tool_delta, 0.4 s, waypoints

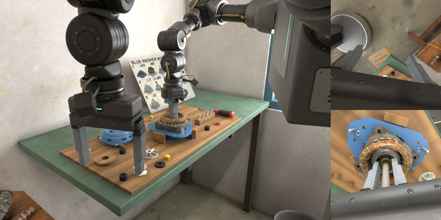R 28 334 918, 0 100 0, 32 0 -95, 26. L -98 225 385, 0 100 0, -96 0 28, 96. Base. Camera 430, 0 32 95, 100 1 0

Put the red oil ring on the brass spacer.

R503499423500500500500 L500500500 B500500500
